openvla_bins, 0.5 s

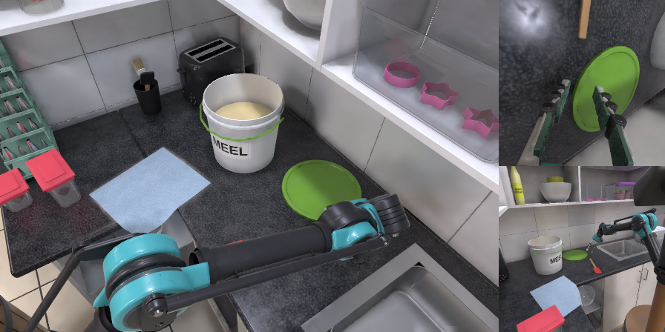R 237 151 946, -20 19 96, -18 -97 16, 40. Camera 1741, 0 -68 -73

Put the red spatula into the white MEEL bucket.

86 123 119 62 111 121 97
